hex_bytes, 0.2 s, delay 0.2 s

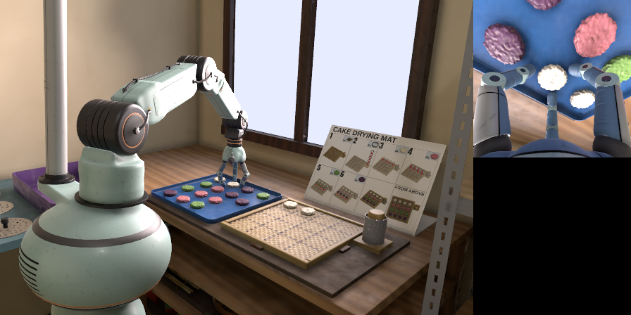R -1 517 1514, -1 100 0, -81 -1 59, 59, tips 0 -38 147, 33 19 147, -32 19 147. Base. Camera 1349, 1 26 96, 100 -2 0

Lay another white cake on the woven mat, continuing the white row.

800800800800800800C6980080E7F97F57F07F38177F2801800800800
